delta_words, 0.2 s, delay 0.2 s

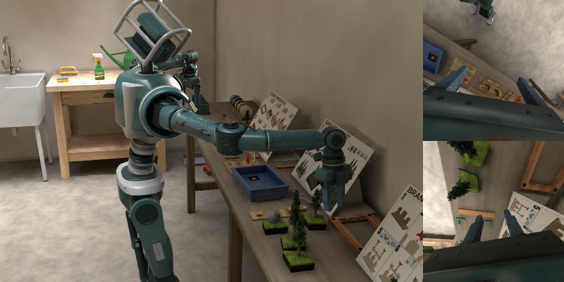R 374 661 1279, 8 99 -12, 84 0 54, 47. L -98 563 2125, 0 100 0, -55 0 83, 110. Base. Camera 877, 0 34 94, 100 0 0

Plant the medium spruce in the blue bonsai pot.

R left 27 away 3 tipaway 4 tipleft 3 B500500500
